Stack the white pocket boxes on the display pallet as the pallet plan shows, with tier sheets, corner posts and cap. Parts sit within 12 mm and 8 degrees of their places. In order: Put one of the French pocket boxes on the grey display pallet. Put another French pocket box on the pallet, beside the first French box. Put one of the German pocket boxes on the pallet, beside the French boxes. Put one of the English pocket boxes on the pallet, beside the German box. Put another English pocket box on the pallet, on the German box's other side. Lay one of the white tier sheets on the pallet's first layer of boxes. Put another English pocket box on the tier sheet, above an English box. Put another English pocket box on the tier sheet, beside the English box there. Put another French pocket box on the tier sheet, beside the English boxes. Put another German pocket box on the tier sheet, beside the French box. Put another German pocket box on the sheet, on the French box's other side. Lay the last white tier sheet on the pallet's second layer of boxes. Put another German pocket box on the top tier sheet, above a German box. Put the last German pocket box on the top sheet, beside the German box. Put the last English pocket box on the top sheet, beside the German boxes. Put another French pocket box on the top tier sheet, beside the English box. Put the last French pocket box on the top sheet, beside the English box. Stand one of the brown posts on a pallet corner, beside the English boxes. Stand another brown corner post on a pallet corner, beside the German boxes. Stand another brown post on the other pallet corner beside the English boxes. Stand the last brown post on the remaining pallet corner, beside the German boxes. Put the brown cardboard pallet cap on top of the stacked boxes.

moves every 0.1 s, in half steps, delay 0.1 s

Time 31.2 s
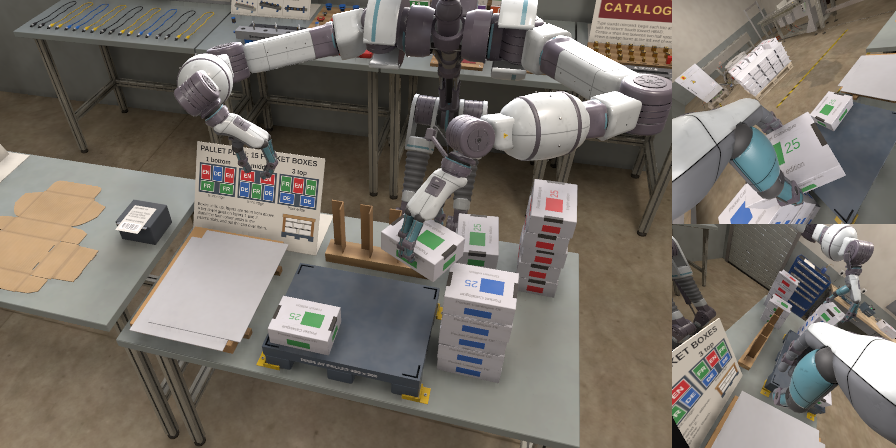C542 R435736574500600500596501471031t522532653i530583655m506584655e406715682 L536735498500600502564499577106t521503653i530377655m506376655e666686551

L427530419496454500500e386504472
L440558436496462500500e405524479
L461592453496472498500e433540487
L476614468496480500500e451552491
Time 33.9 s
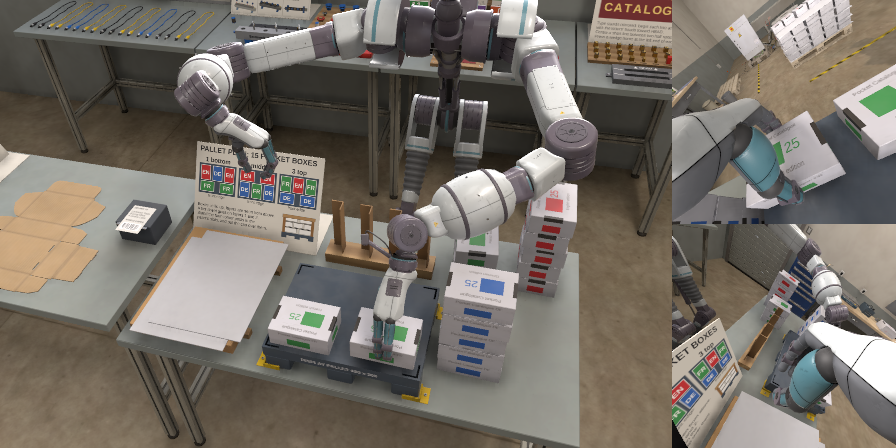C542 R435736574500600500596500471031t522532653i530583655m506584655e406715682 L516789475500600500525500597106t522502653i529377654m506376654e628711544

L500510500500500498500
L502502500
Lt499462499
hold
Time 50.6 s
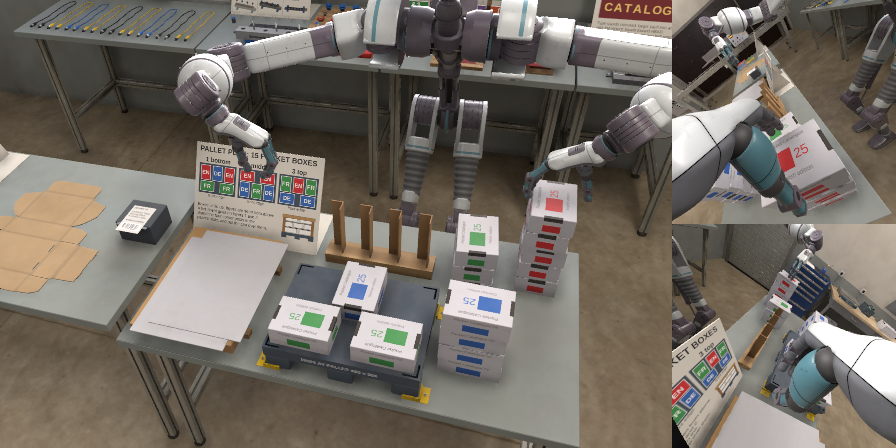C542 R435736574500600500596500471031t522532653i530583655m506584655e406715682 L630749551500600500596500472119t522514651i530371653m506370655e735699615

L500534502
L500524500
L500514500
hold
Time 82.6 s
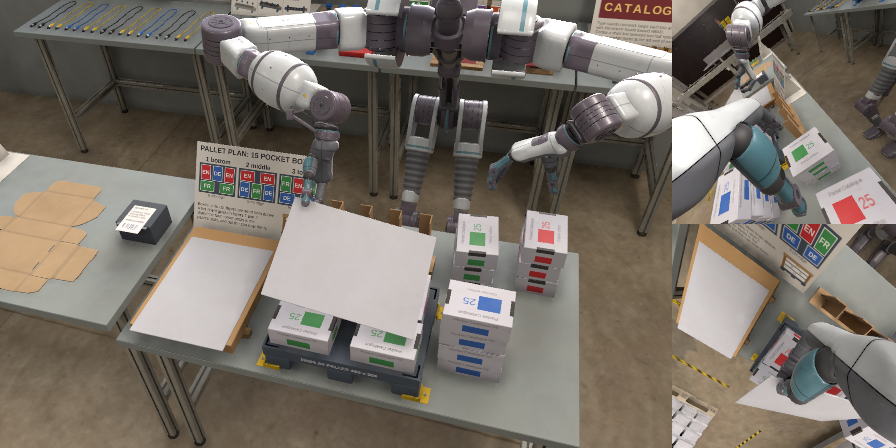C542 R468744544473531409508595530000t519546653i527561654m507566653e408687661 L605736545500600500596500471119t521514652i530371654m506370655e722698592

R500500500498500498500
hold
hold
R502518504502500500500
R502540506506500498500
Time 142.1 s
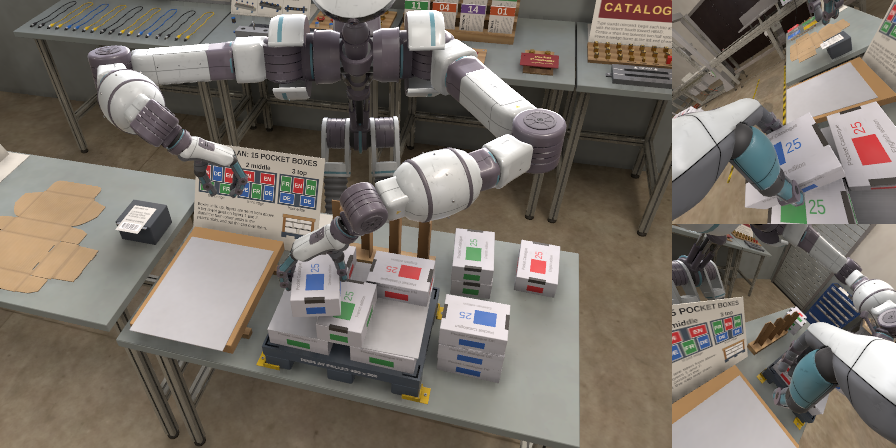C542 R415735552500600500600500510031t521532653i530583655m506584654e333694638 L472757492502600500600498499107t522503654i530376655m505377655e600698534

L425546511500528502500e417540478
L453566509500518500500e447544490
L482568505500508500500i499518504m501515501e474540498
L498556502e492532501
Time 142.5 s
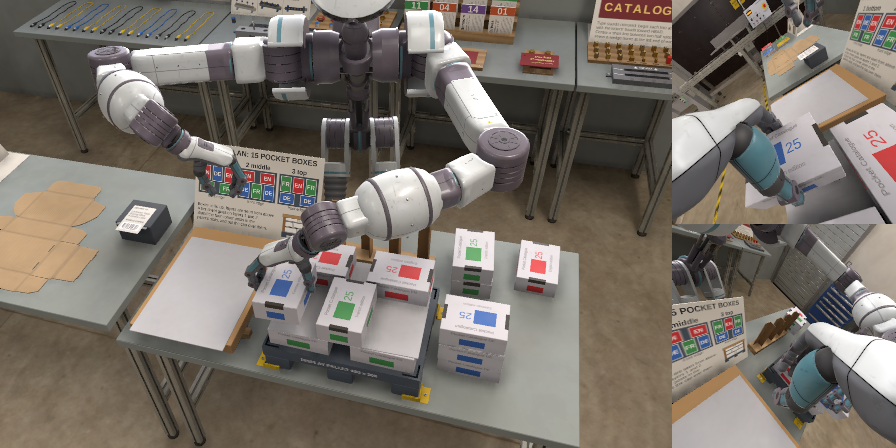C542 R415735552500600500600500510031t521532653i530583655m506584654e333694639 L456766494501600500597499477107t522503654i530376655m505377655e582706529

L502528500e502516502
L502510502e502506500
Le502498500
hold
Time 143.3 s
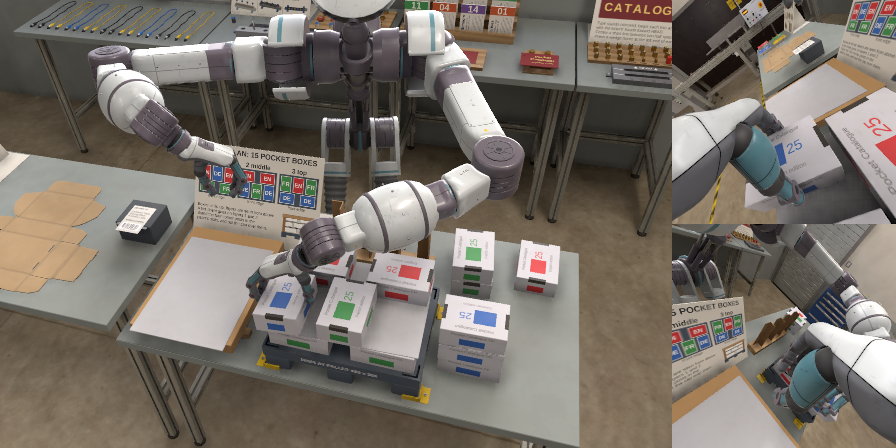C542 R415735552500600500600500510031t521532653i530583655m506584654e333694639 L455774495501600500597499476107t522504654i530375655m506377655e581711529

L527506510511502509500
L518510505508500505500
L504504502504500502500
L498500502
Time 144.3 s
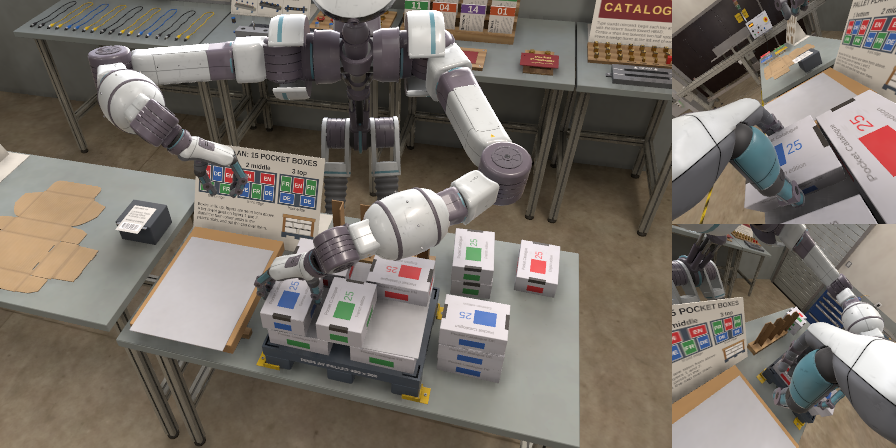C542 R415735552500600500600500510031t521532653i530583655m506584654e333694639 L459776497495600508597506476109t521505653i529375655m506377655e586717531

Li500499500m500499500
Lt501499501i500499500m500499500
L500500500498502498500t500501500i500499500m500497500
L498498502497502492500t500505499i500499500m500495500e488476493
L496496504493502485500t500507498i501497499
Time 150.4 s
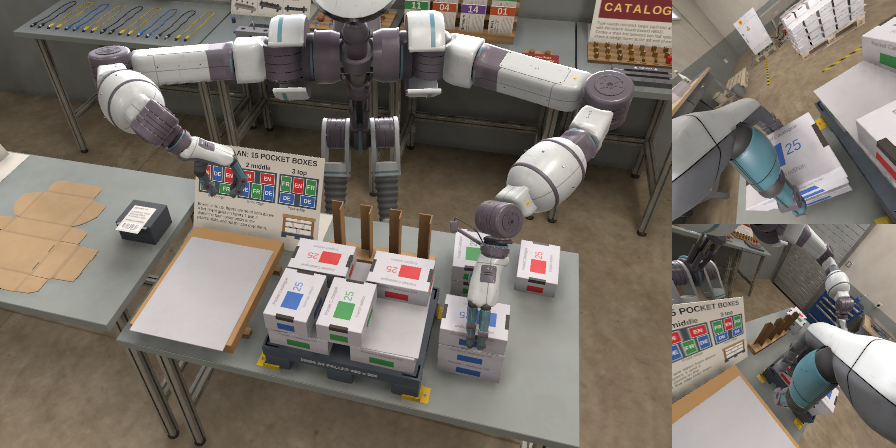C542 R415735552500600500600500510031t521532653i530583655m506584654e333695639 L569785480500600500523500597119t521514651i530371654m506370654e658701580

Lt500498501i501500500
Lt500489502i500501500m500504500
Lm500505500
Lt500495501m500505500
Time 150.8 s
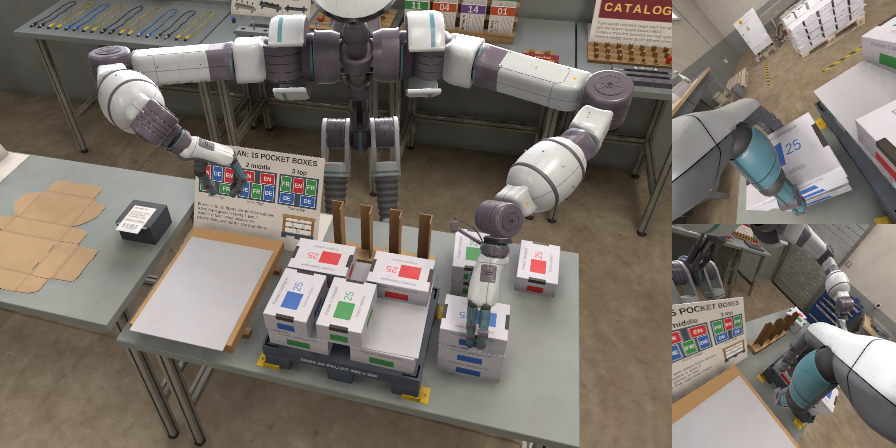C542 R415735552500600500600500510031t521532653i530583655m506584654e333695639 L569785480500600500523500597119t521510653i530372654m506371654e658701580

Lt500499501m500505500
L500500500m500505500
Lm500505500
Lm500501500
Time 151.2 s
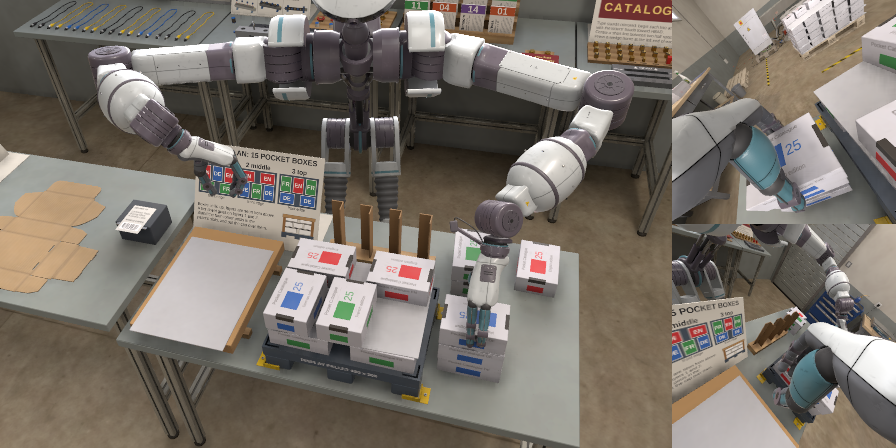C542 R415735552500600500600500510031t521532653i530583655m506584654e333695639 L569785480500600500523500597115t521510653i530372654m506378654e658701580

Lt500483503i500508502m500504500
Lt501469504i500517504m500508501
Lt501460503i499523504m500512500
Lm500512500
hold
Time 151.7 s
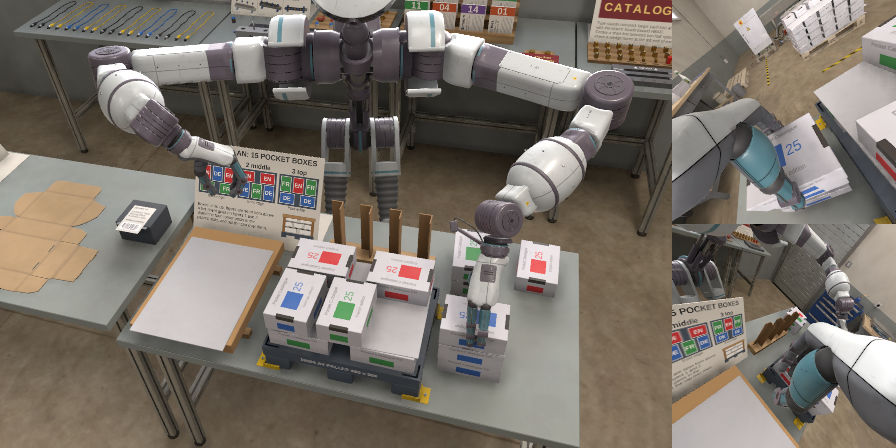C542 R415735552500600500600500510031t521532653i530583655m506584654e333695639 L569785480500600499523501597111t521508653i530375655m506380655e658701580

Li500521504
hold
Lt501464503i500519504m500511500
L500502500502500500500t500483503i500509502m500505500
Lt500501500i500499500m500501500
Li500498500m500499500
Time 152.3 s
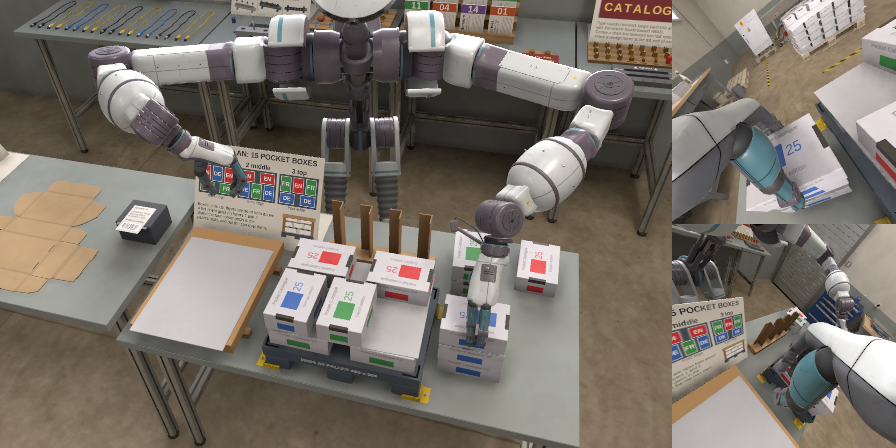C542 R415735552500600500600500510031t521532653i530583655m506584654e333695639 L569785480499600499523501597111t521509653i530375655m506379655e658701581

Lt500499500
Lt500499500i500498499m500499500
L500500500t500501500m500499500
Lt500504499i500499500m500495500
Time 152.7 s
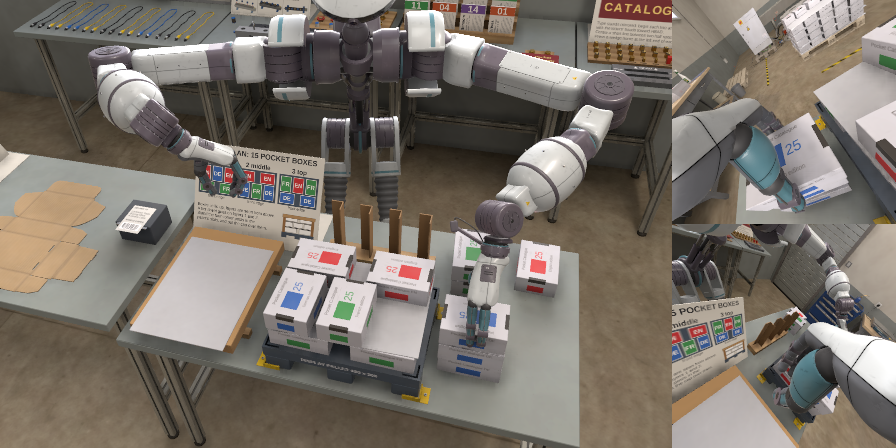C542 R415735552500600500600500510031t521532653i530583655m506584654e333695639 L569785480500600500523500597115t521510653i530373654m506377655e658701580

Lt501504499i500499500m500491500
L500500500500498500500t501502500i500499500m500494500
L500502500500496500500i500499500
hold
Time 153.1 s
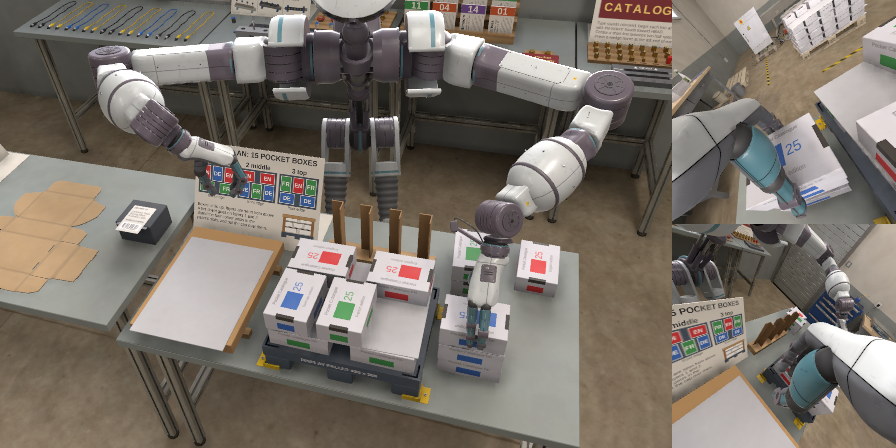C542 R415735552500600500600500510031t521532653i530583655m506584654e333695639 L569785480500600500522500598119t521515651i530372654m506370655e658701580

Li500499500
Li500498500
hold
Lt500495502
Lt500492502i500503501m500504500
Lt500497501i500501500m500505500
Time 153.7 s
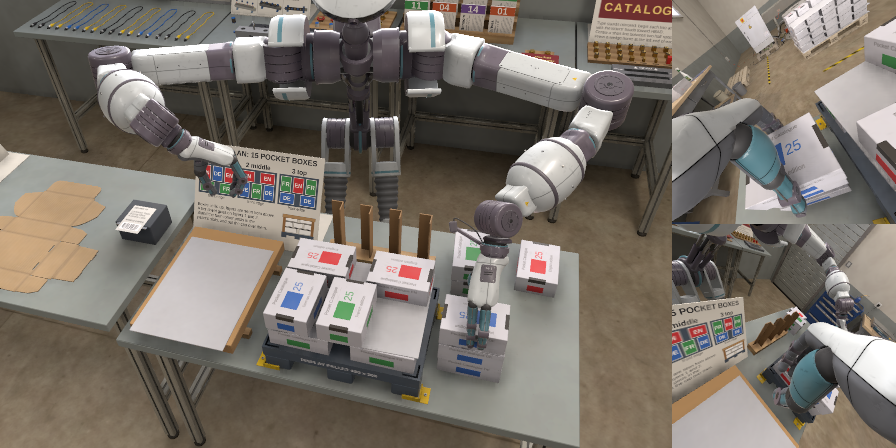C542 R415735552500600500600500510031t521532653i530583655m506584654e333695639 L569785480500600500521500598119t522513652i530371654m506370655e658701580

hold
Lm500505500
hold
Lm500505500
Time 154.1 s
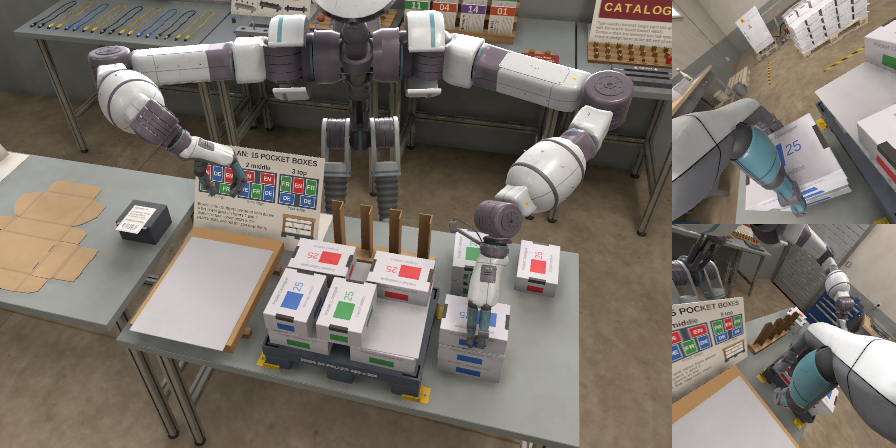C542 R415735552500600500600500510031t521532653i530583655m506584654e333695639 L569785480500600500521500598119t522514652i530373654m506376655e658701580

Lm500505500
Lt500496501m500499500
Lt500483504i500509502m500504500
Lt500470505i500517504m500509500
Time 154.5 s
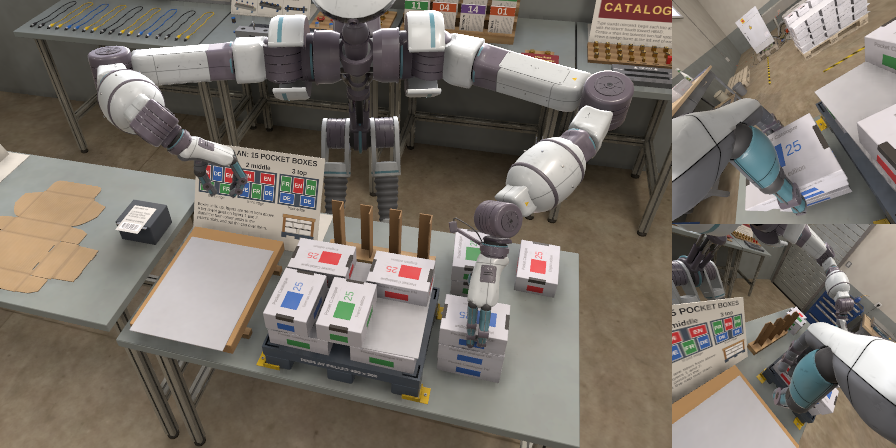C542 R415735552500600500600500510031t521532653i530583655m506584654e333695639 L569785480500600500521500598115t522511653i530374655m506378655e658701580

Lt501461504i499523504m500513500
hold
Lt501463504
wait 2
Lt501474504i500515503m500508500
L500500502t500492502i500504501m500502500
Lt500499500i500499500m500499500
Lt500499500i500499500
Lt500499500i500498499m500499500
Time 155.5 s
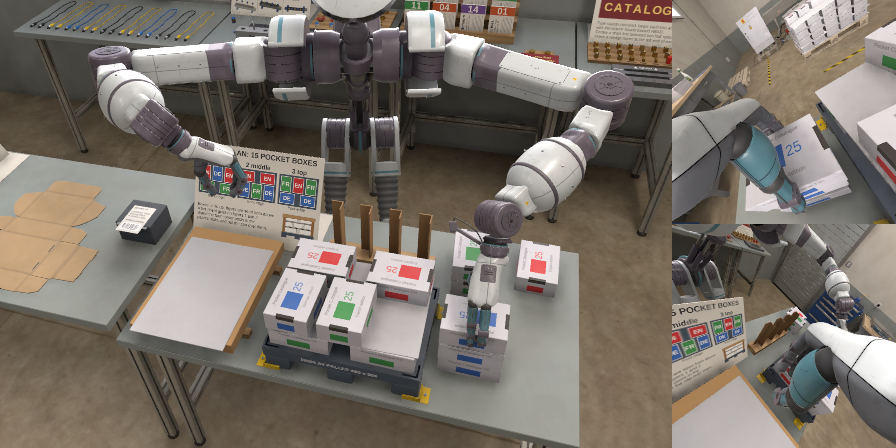C542 R415735552500600500600500510031t521532653i530583655m506584654e333695639 L569785480500600500521500598115t521511652i530375655m506379655e658701580

Lt500501500m500499500
Lt500503499m500497500
L500500500t500503499m500496500
L502502502500498500500
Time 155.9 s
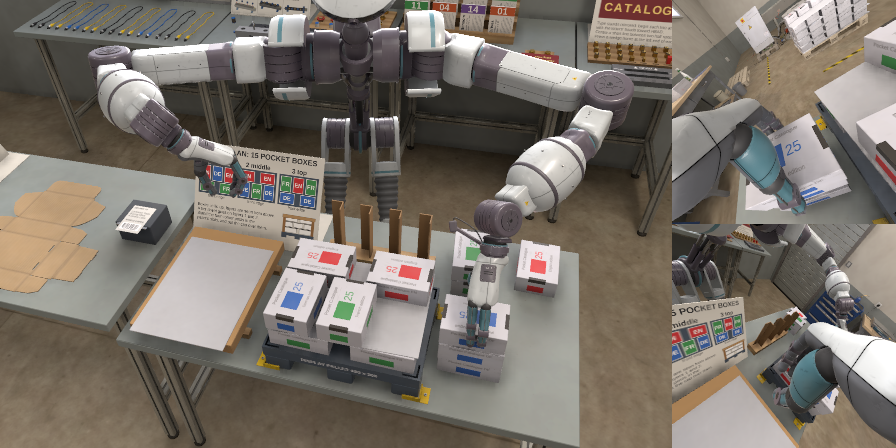C542 R415735552500600500600500510031t521532653i530583655m506584654e333695639 L569785480500600500521500598118t521513652i530373654m506376655e658701580

L502502504500496500500i500498500m500495500
hold
Lt501500501i500498500
hold
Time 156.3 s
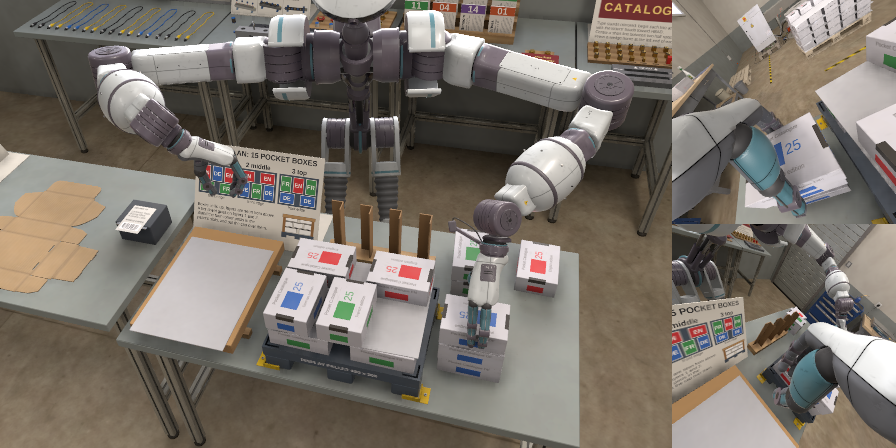C542 R415735552500600500600500510031t521532653i530583655m506584654e333695639 L569785480500600500519500598119t521514651i530371654m505370655e658701580

hold
Lt500497501i500501500
Lt500490502m500503500
Lt500489502m500504500
Lt500494501m500504500
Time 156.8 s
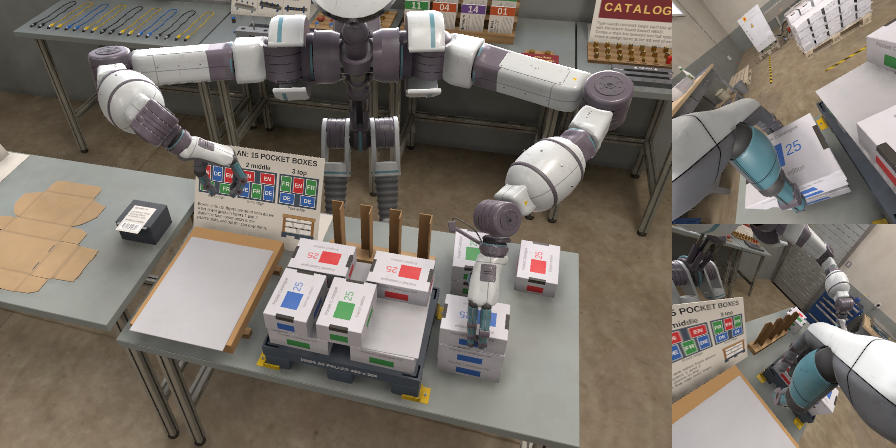C542 R415735552500600500600500510031t521532653i530583655m506584654e333695639 L569785480500600500519500598116t522509653i530372654m505372655e658701580

Lt499499501m500504500
Lm500504500
Lm500504500
Lt500498501m500499500
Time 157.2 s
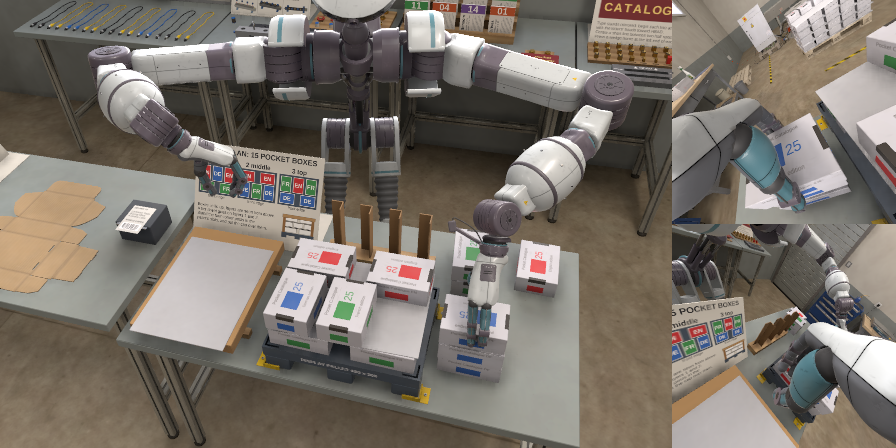C542 R415735552500600500600500510031t521532653i530583655m506584654e333695639 L569785480500600500519500598116t521510653i530372654m506376655e658701580

Lt500484503i500509502m500504500
Lt501469504i500517504m500508500
Lt502459503i499522504m500512500
Lt502466504i499518504m500510501
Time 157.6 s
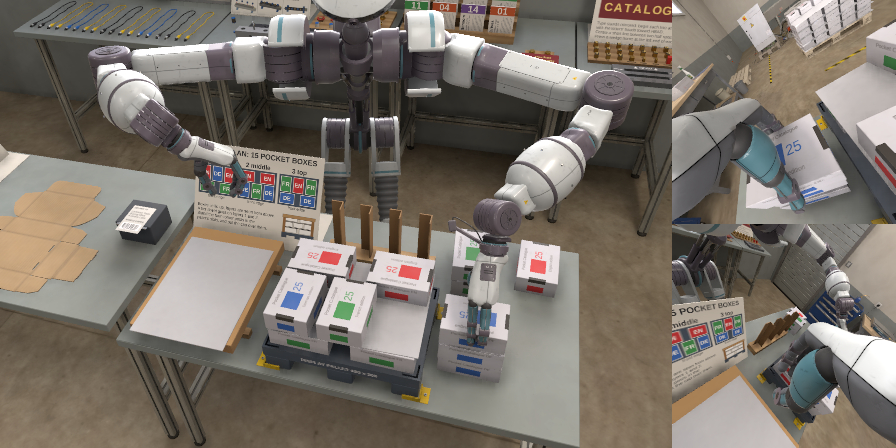C542 R415735552500600500600500510031t521532653i530583655m506584654e333695639 L569784480500600500519500598113t521508653i530374655m506377655e658701580

Lt501469503
Lt501469503i500518504m500511500
Lt501467503i500518504
hold
L498490500t501465502i499519503m500512500
L496466498502504498500
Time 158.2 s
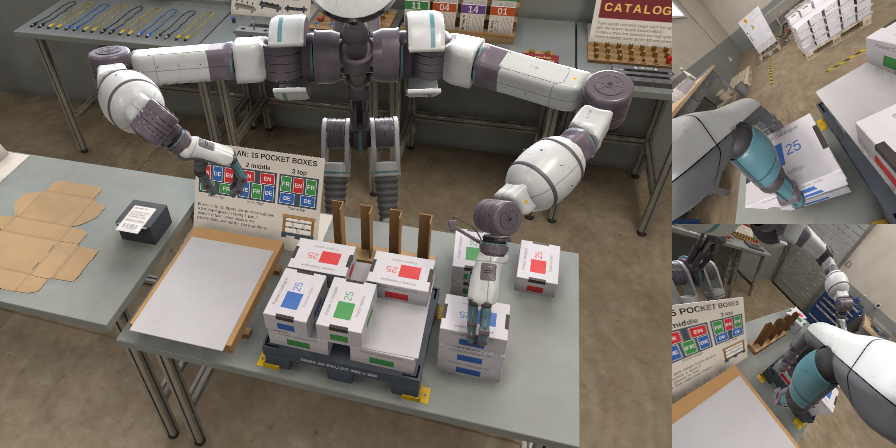C542 R415735552500600500600500510031t521532653i530583655m506584654e333695639 L569784481499600499519501598109t521506654i530376655m505377655e659702581

L488426495502514498500t501465502i500520503m501513500
L476388494500524500500e502454502
L464374494500536500500e494450494
L454390493500548500500e491460487
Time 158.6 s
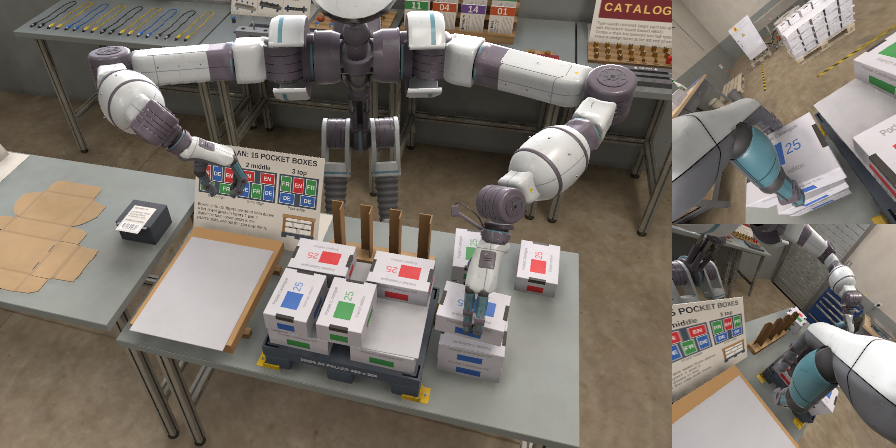C542 R415735552500600500600500510031t521532653i530583655m506584654e333695638 L567773480500600500528500596108t522504654i530377655m506376655e659697581

L449422488500556502500e484474477
L447458488500558502500e478488468
L449474486500556502500e473496462
L449486490500556500500e469504458
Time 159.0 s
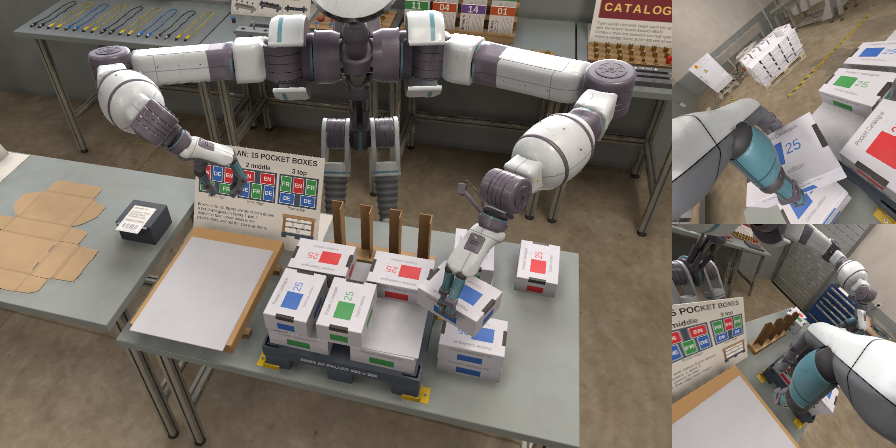C542 R415735552500600500600500510031t521532653i530583655m506584654e333695639 L556757478500600500565500576108t522504654i530377655m506376655e656691577

L449490490500556502500e465510455
L447492490500556502500e459516449
L447494490500556502500e456520447
L446498492500556500500e450520444
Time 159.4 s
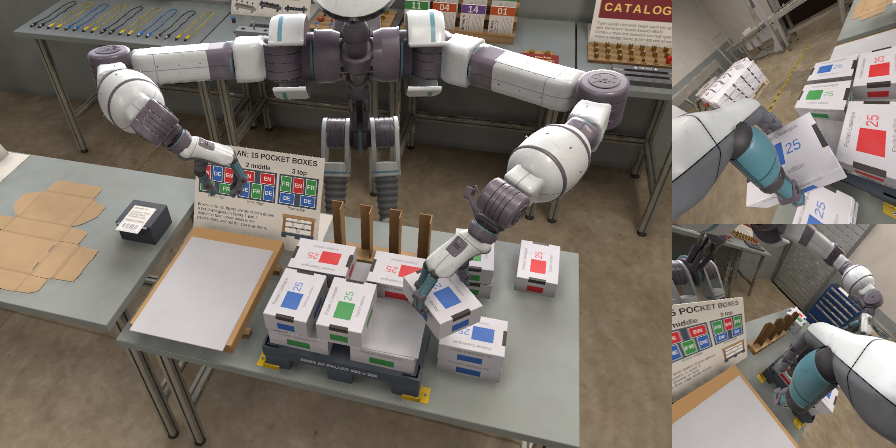C542 R415735552500600500600500510031t521532653i530583655m506584654e333694639 L545755476500600499589501545108t522504654i530377655m506376655e649693568

L447494488500556500500e442516442
L449496490500556500500t500467502m500515500e436516439
L450506493500554500500e438520444
L454512493500550500500e437520448
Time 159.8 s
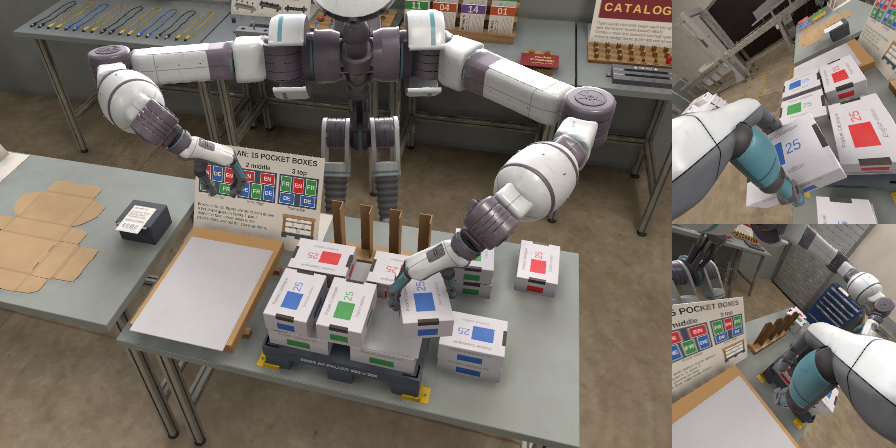C542 R415735552500600500600500510031t521532653i530583655m506584654e333694639 L536756474499600499599501511108t522504654i530377655m506376655e638697556

L464532494500538500500e447524458
L474556496500526500500e458530471
L488572499500514498500e475536484
L496564500500506498500e486528493
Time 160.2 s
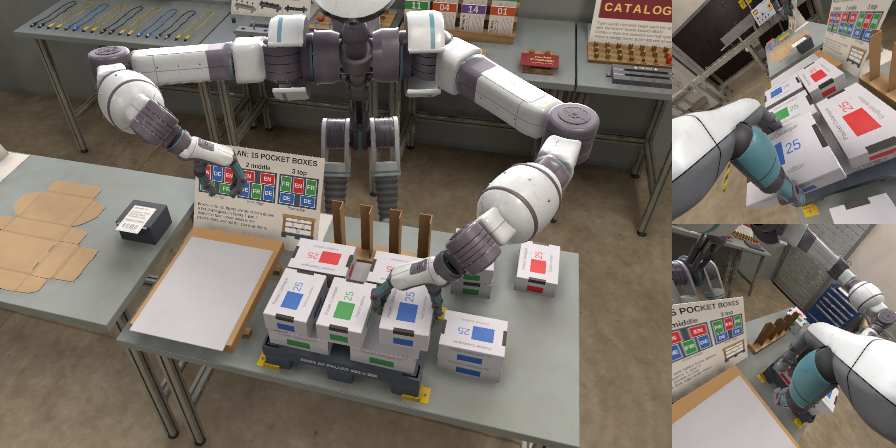C542 R415735552500600500600500510031t521532653i530583655m506584654e333694639 L528765473499600500598501481108t522504654i530377655m506376655e627703548

L500544502e494520498
Le498508500
L500500502
hold
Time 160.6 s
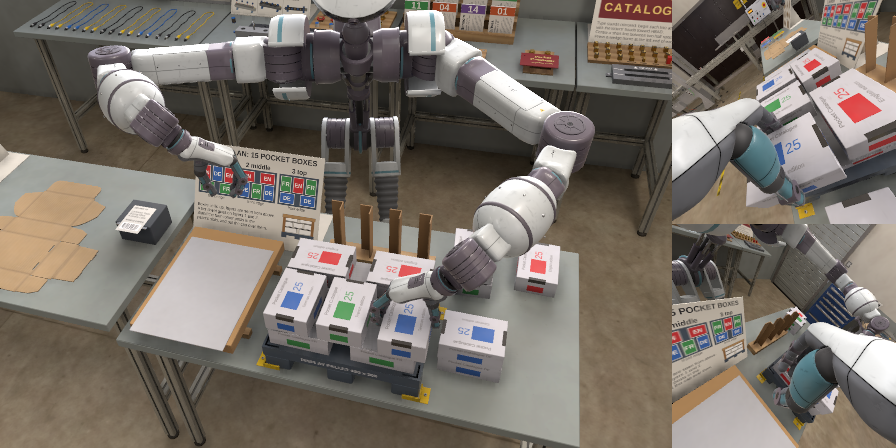C542 R415735552500600500600500510031t521532653i530583655m506584654e333694639 L528774473500600500598500479108t522504654i530377655m506376655e625708547

hold
hold
L495500514498500502500
L490506525496500504500
L492512526
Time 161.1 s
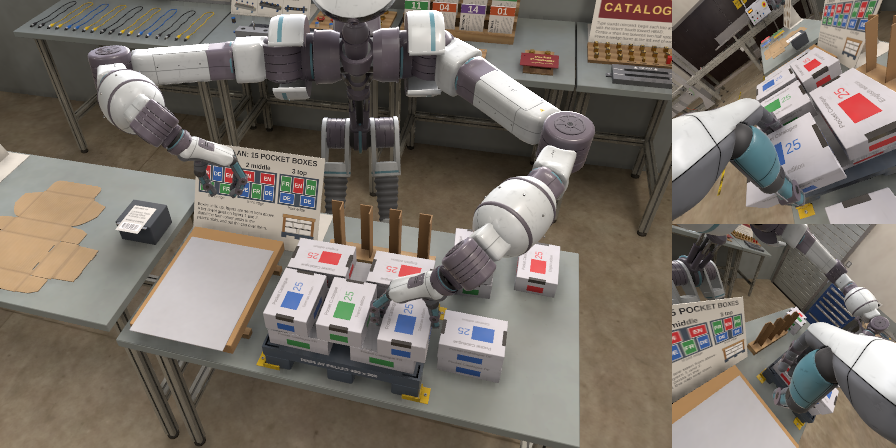C542 R415735552500600500600500510031t521532653i530583655m506584654e333694639 L528774473499600499598501479108t522504654i530377655m506376655e625708547

L495510514e508504507
L500506506500500502500e502500500
Le502498500
hold
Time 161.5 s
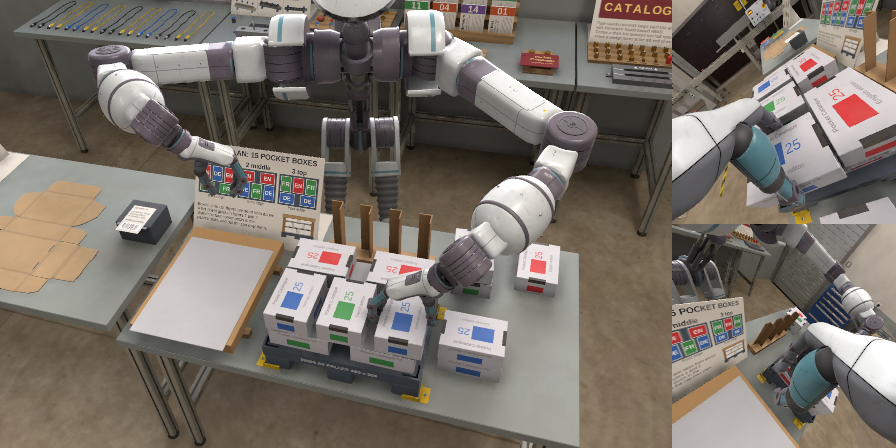C542 R415735552500600500600500510031t521532653i530583655m506584654e333694639 L526777477498600498598502479108t522504654i530377655m506376655e627709549

hold
L500500500t499475503i500514503m500511501
Lt500492501i500505501m500504500
L500498500t501500500i500501500m500499500
Lt500501500i500500501
Li500499500m500499500
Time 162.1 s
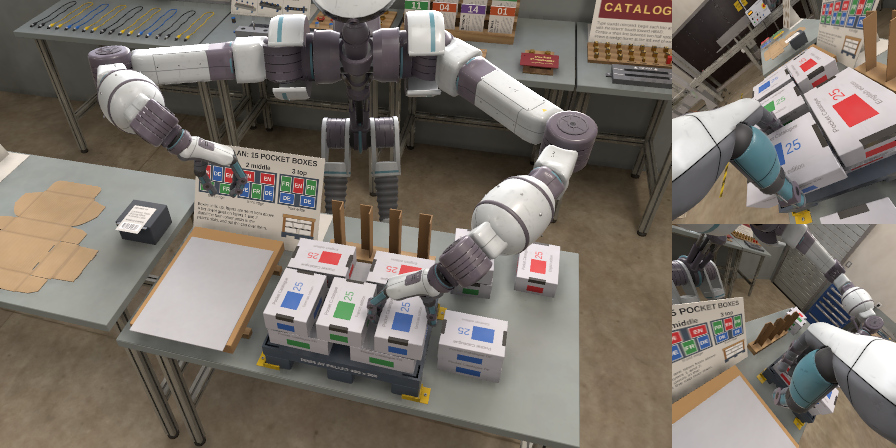C542 R415735552500600500600500510031t521532653i530583655m506584654e333694639 L526777477498600498598502479110t522506654i530376655m506375655e628709549

L500500500500502502500m500499500
L502498500503504508500t500501500i500499500m500497500
L504494500505506514500t500504499i500498499m500495500
L504492500507508521500t500504499i500496499
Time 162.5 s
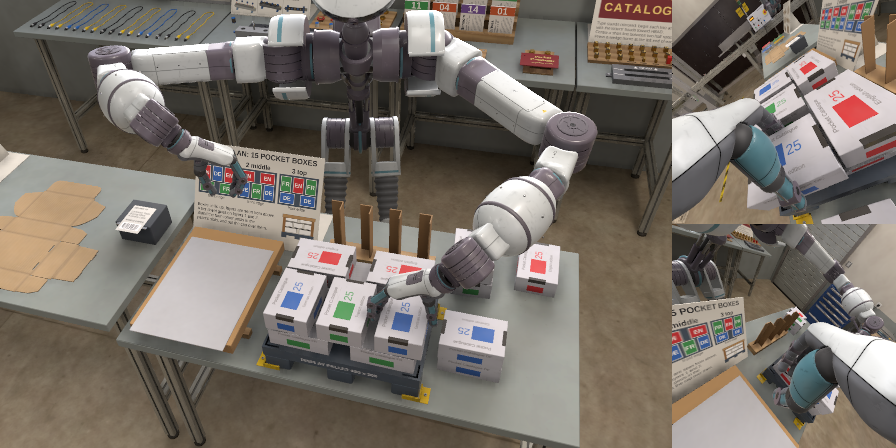C542 R415735552500600500600500510031t521532653i530583655m506584654e333694639 L526776477495600499597504478115t522509653i530374655m506374655e628710549

L502492500508510523500t500504499
L496494500509510519500
L490496501507506515500t499501500
L482498505e492504495
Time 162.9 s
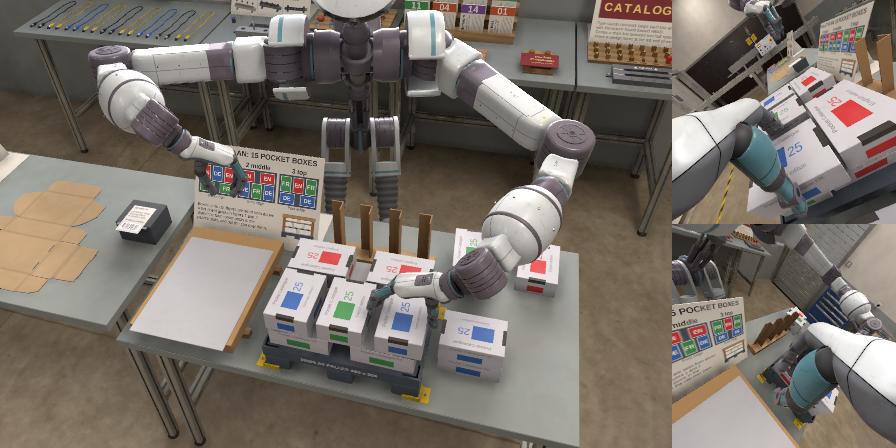C542 R415735552500600500600500510031t521532653i530583655m506584654e333694639 L526774477480598505594521472119t522514652i530370653m506370655e628716550

L478500506
L484494505
L494490502t500496502
L500488500t500495502
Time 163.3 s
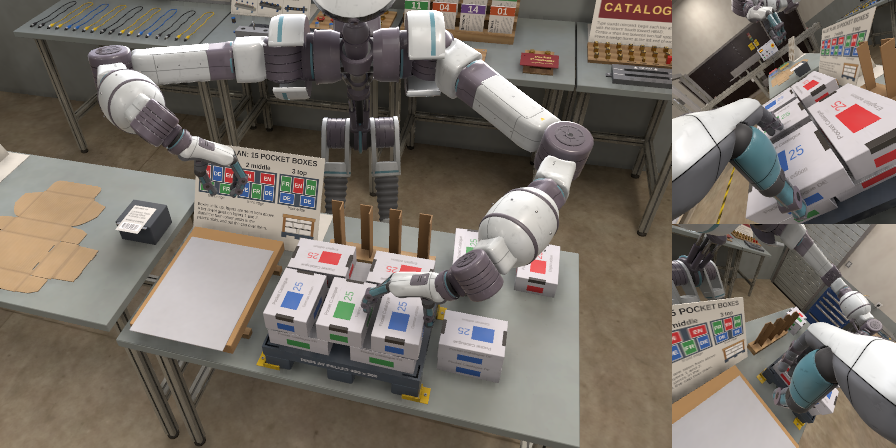C542 R415735552500600500600500510031t521532653i530583655m506584654e333694639 L523774478478597506593523472119t521517651i530370653m506370655e626717549

hold
Lt500494502
hold
hold
R495508492500508504500 L500476500t500495502
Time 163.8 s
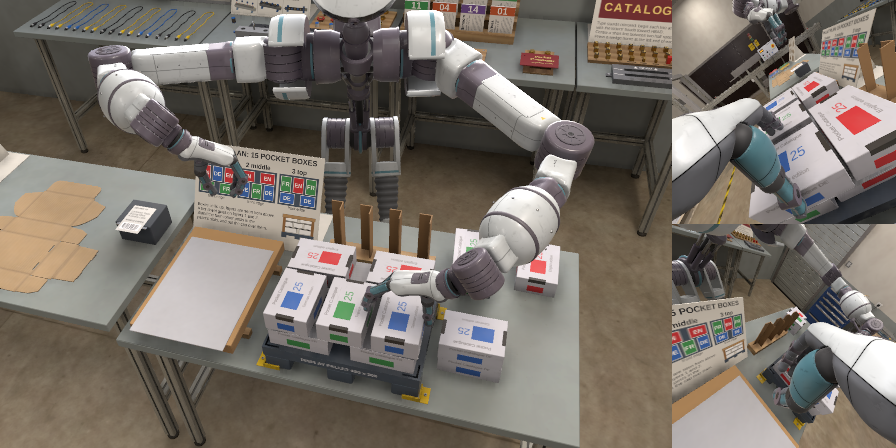C542 R415735552500600500600500510031t521532653i530583655m506584654e333694639 L523772478478597506593523472119t521515651i530370653m506370655e627716549

R489520481499518508500 L504452500500498498500
R482534467501530514500 L512432501498488498500e527460514
R477542456501538518500 L524432504498476496500e544454527
R474548448500544522500 L542442503500462496500t500503499e563454544
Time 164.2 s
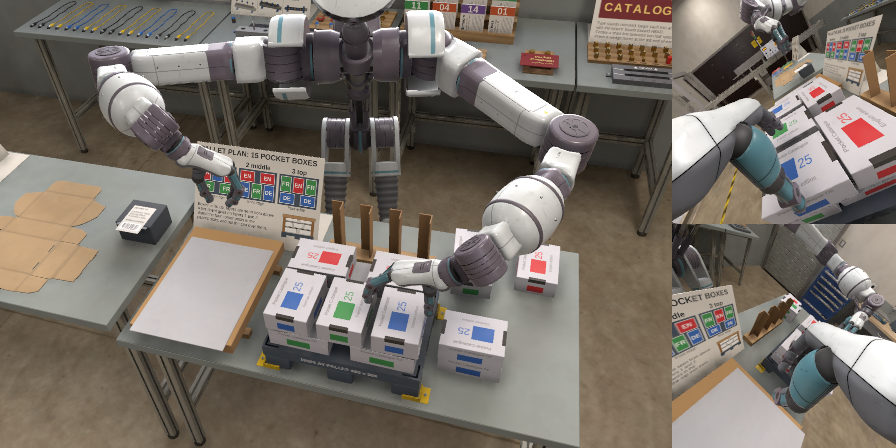C542 R412740547493600502600507495031t521532653i530583655m506584654e333695638 L524763478479598504595521477119t522510653i530370653m506370655e629712550

R474552444502546524500 L554456502500452494500
R472554442504548524500 L560466502500446494500t500503499
R470552440506548524500 L558464502500444494500
R468554440508548523500 L558468502500444494500
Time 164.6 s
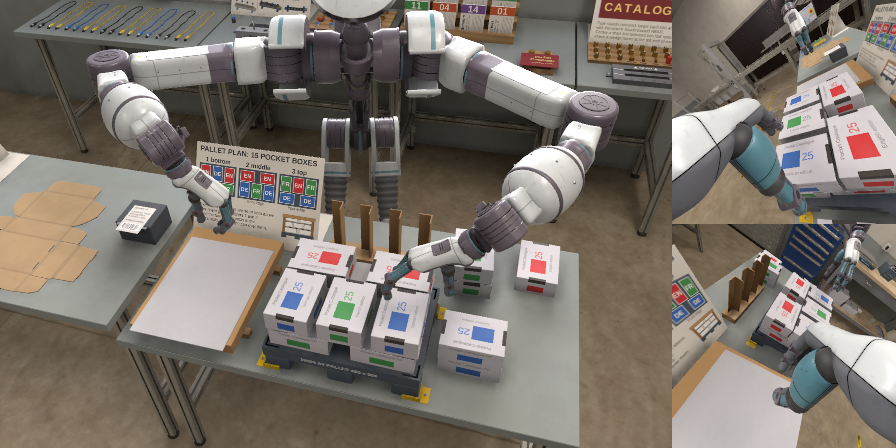C542 R406751536478597510590524464031t521532653i530583655m506584654e333695632 L535754478483599498598517511119t522513652i530370653m506370655e642703560

R468554440511548521500 L558466502501444492500e550452558
R468556440513548521500e517494435 L558468502503444492500e542450553
R468554438513548521500 L556466502504444494500e537452551
R468552436513548519500 L558466500504444494500
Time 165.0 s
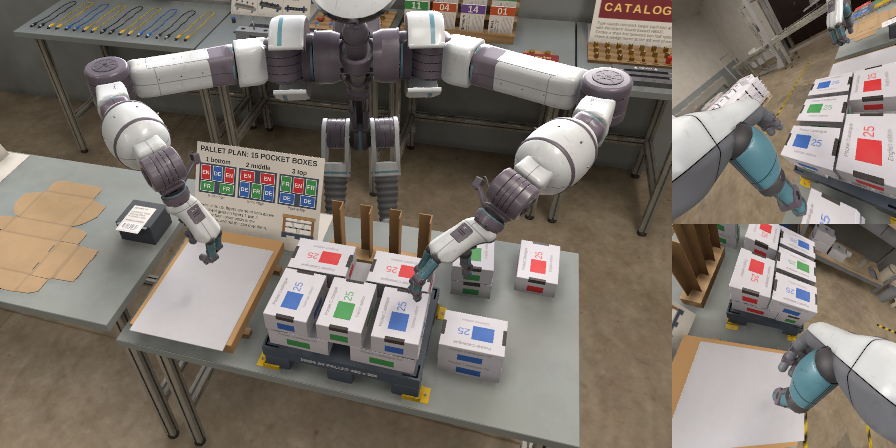C542 R399762525471592528569540439031t521532653i530583655m506584654e336695620 L547747479490599495587511549119t522514652i530370653m506370655e653694572

R468556440517548517500 L558468500504444494500
R466556438517548515500 L558466500506444494500
R464556437519548513500 L556468500506444494500
R462558437519548511500 L554470500506446494500e509476521
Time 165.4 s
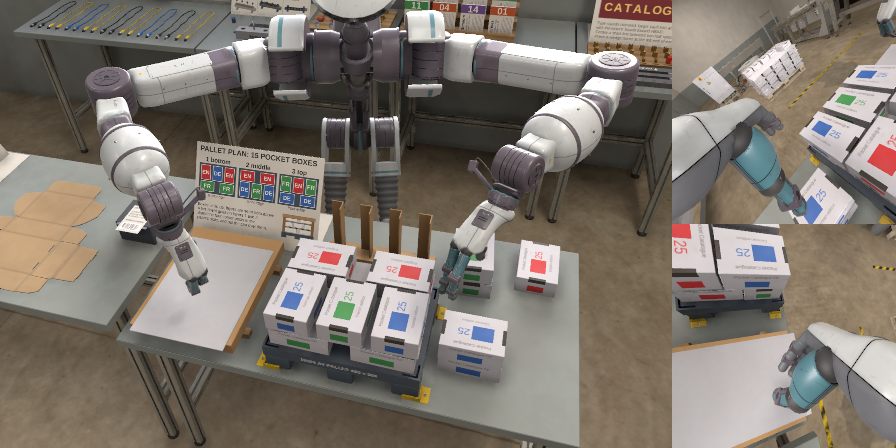C542 R393773513475584549540555427031t521532653i530583655m506584654e341695604 L560741479495600496561506579119t522514652i530370653m506370655e658687581

R462558439521548509500 L552472500506450494500e507476517
R462556439521548509500e543512423 L540476501506462496500
R462556441522548508500e547518423 L526486500504474496500
R460554439522548504500e551524425 L512492499
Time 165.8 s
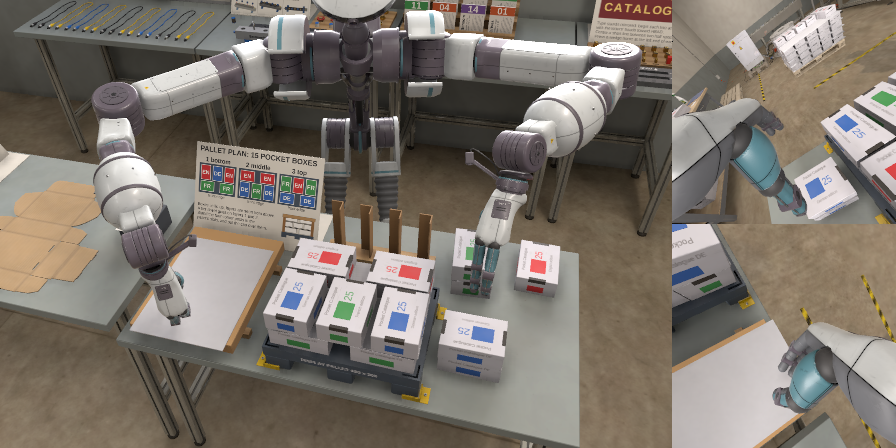C542 R386784502490573568511569428031t521532653i530583655m506584654e349698588 L569736479498600499533501594119t522514652i530370653m506370655e660683585

R460558441522546502500e557534424 L504498498502496498500
R464562447520542499500e559540428
R469562454516538499500 L500500500500500500500
R476560468512528501500
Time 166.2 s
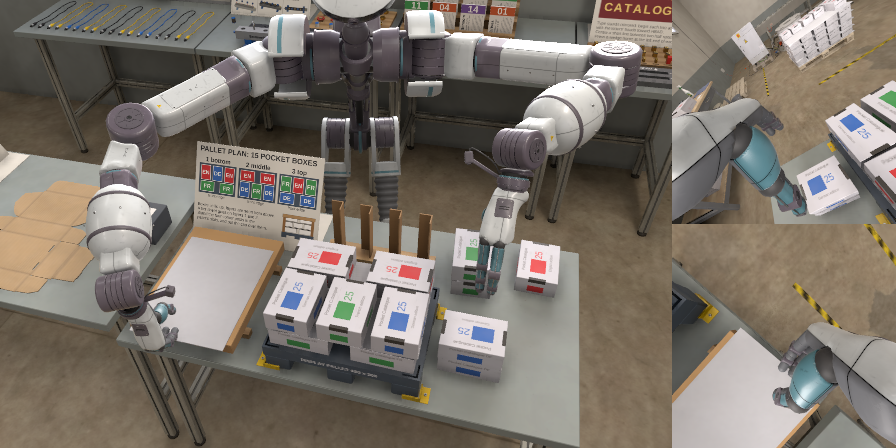C542 R379795491514561578490579440031t521532653i530583655m506584654e361705573 L570735479500600500529500596119t522514652i530370653m506370655e660682585

R485554481506516500500
R493534491502508500500 L500498500
hold
hold
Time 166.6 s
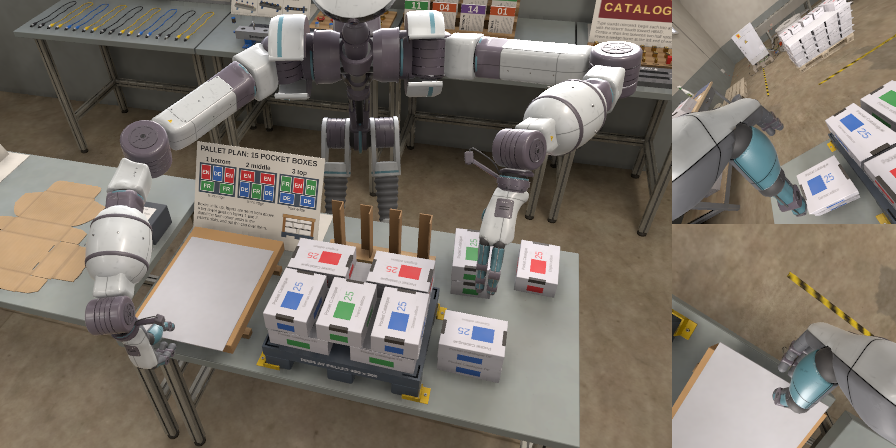C542 R377804487523557579484582446031t521532653i530583655m506584654e369713565 L570735479499600500530500596119t522514652i530370653m506370655e660682585

R500500500
hold
hold
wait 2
R500518500
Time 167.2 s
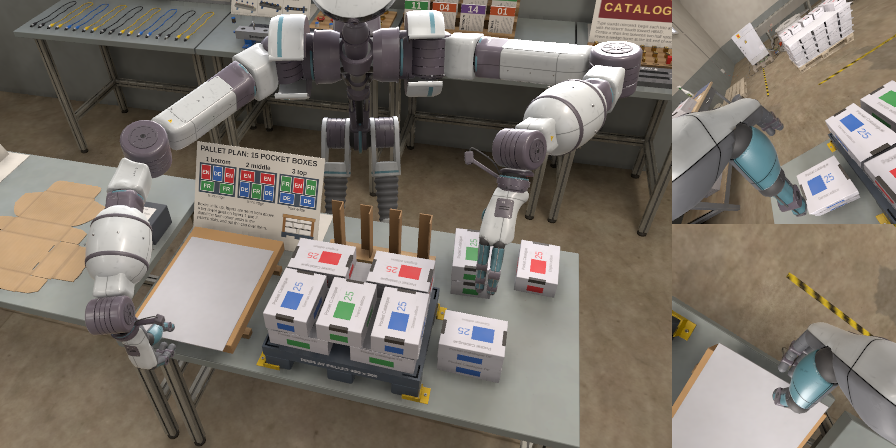C542 R377804487523557579484582445031t521532653i530583655m506584654e369713565 L570735479499600500530500596119t522514652i530370653m506370655e660682585

R502534504
R505540514
R508526523
R508512529
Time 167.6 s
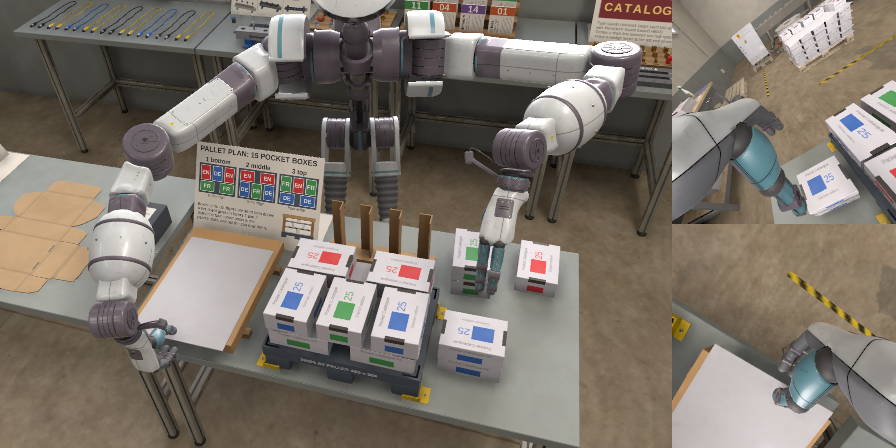C542 R377809488523557579484582445031t521532653i530583655m506584654e369716565 L570735479499600500530500596119t522514652i530370653m506370655e660682585

R506504528e477488520
R505500516
hold
hold
